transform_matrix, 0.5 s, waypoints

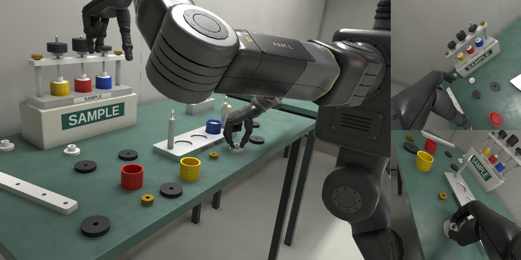R 346 -17 877, 0 0 -100, 80 60 0, 14, tips 16 30 125, 24 59 126, 6 57 126, -9 40 59, -21 39 53. L 471 389 1171, 0 0 -100, -100 0 0, 96, tips 15 12 123, 23 -106 124, 6 -106 125, -10 -40 66, -22 -39 60. Base. Camera -121 855 1272, 55 -76 -35, -78 -61 9
right matrix: -0.603 0.798 0.003 0.346 0.798 0.603 -0.001 -0.017 -0.002 0.001 -1.000 0.877; gripper: 0.014; thumb: 0.016 0.030 0.125; index: 0.024 0.059 0.126; middle: 0.006 0.057 0.126; ring: -0.009 0.040 0.059; little: -0.021 0.039 0.053
left matrix: 0.000 -1.000 -0.001 0.471 -1.000 0.000 -0.001 0.389 0.001 0.001 -1.000 1.171; gripper: 0.096; thumb: 0.015 0.012 0.123; index: 0.023 -0.106 0.124; middle: 0.006 -0.106 0.125; ring: -0.010 -0.040 0.066; little: -0.022 -0.039 0.060
base: 0.000 0.000 0.000

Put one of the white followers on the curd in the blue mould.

right matrix: -0.603 0.798 0.003 0.349 0.798 0.603 -0.002 -0.018 -0.003 0.001 -1.000 0.933; gripper: 0.000; thumb: 0.016 0.043 0.121; index: 0.023 0.054 0.124; middle: 0.006 0.051 0.123; ring: -0.010 0.041 0.057; little: -0.021 0.040 0.051
left matrix: 0.001 -1.000 -0.001 0.471 -1.000 -0.001 0.000 0.389 0.000 0.001 -1.000 1.171; little: -0.021 -0.039 0.060
